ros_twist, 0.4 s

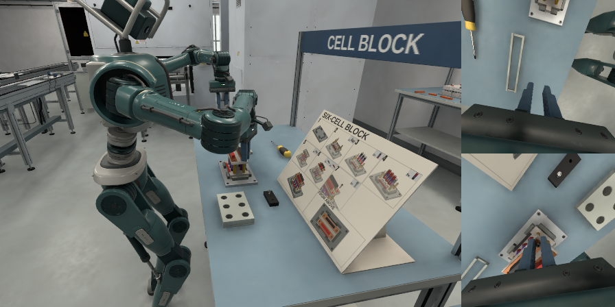R 408 -157 97, 0 0 -100, -57 -82 0, 12. L 375 160 202, 0 0 -100, -100 0 0, 20. Base. Camera 208 -950 484, 16 89 -42, 98 -18 -1

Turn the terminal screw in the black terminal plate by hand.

right_twist: {linear: {x: -0.002, y: -0.001, z: -0.001}, angular: {x: 0.00, y: 0.00, z: -0.83}}
right_gripper: {position: 0.000}
left_twist: {linear: {x: 0.000, y: 0.000, z: 0.000}, angular: {x: 0.00, y: 0.00, z: 0.00}}
left_gripper: {position: 0.020}
cmd_vel: {linear: {x: 0.000, y: 0.000}, angular: {z: 0.000}}
